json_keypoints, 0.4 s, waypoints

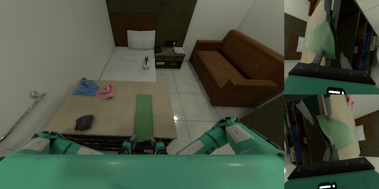R 310 -63 817, 78 34 -52, 56 -3 83, 5. L 316 48 791, 75 -41 -52, -56 2 -83, 54. Base. Head 0 50. Camera 130 0 1506, 64 0 -77, 0 -100 0
{"right": {"points": [216.2, -104.4, 879.1, 302.9, -62.7, 806.3, 317.2, -63.5, 827.3]}, "left": {"points": [225.6, 97.9, 852.6, 295.0, 49.2, 759.9, 336.4, 47.4, 821.6]}, "base": [0.0, 0.0, 0.000], "head": [0.000, 0.872]}

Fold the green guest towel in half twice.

{"right": {"points": [216.1, -104.3, 878.8, 303.3, -62.7, 806.6, 316.9, -63.4, 826.7]}, "left": {"points": [225.3, 97.9, 855.4, 293.0, 49.3, 760.3, 337.4, 47.3, 826.0]}, "base": [0.1, 0.1, 0.000]}
